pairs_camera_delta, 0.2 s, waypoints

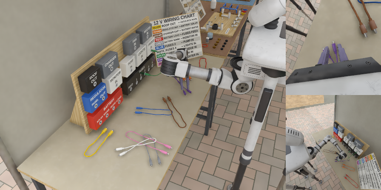R 275 -48 1689, 11 99 13, -99 12 -8, 28. Base. Camera 1051, -4 -79 -61

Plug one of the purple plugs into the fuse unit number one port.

position x=+0 y=+5 z=+2 rotation rx=+0.0 ry=-0.8 rz=-0.6 | base forward=+0 left=+0 turn_left=+0.0
